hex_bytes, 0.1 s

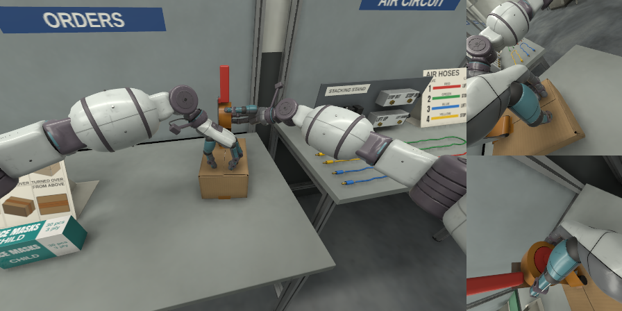R -18 336 715, -100 0 1, 1 63 78, 107, tips 21 -11 153, 30 120 156, 6 113 155. L -38 422 492, -1 100 0, -100 -1 1, 39, tips 21 -29 153, 30 -88 155, 6 -88 154. Base. Head 0 38. Camera 567, 0 61 79, 100 0 0

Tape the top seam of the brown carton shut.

7E47D97F78008008003A6800800800800800800800800800800800800800800800A2280080080080080080080080F7FF800800800800800
